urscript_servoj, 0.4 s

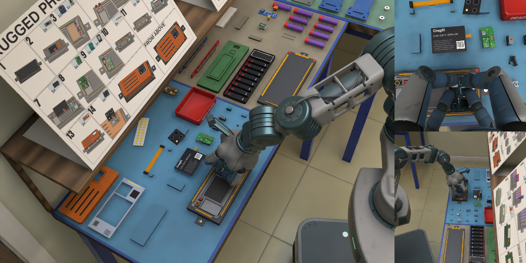R joints 95 -121 22 100 26 40 169, 504 -73 48, 37 -20 -91, -90 -33 -30, 24, tips 0 -17 154, 14 0 152, 0 26 157, -29 0 157. Torso joints 484. Base. Camera 434 551 1061, 12 -58 -81, -99 -10 -8
servoj([1.6516, -2.1176, 0.3815, 1.7502, 0.4610, 0.6895, 2.9529])
rq_move(217)
set_thumb([0.000, -0.017, 0.154])
set_index([0.014, 0.000, 0.152])
set_middle([0.000, 0.026, 0.157])
set_ring([-0.029, 0.000, 0.157])
set_torso([0.484])
set_base([0.000, 0.000, 0.0000])

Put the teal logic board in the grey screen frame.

servoj([1.6524, -2.1189, 0.3808, 1.7515, 0.4604, 0.6893, 2.9532])
rq_move(180)
set_thumb([0.000, -0.035, 0.157])
set_index([0.035, 0.000, 0.158])
set_middle([0.000, 0.035, 0.158])
set_ring([-0.035, 0.000, 0.157])
set_base([0.000, 0.000, -0.0001])
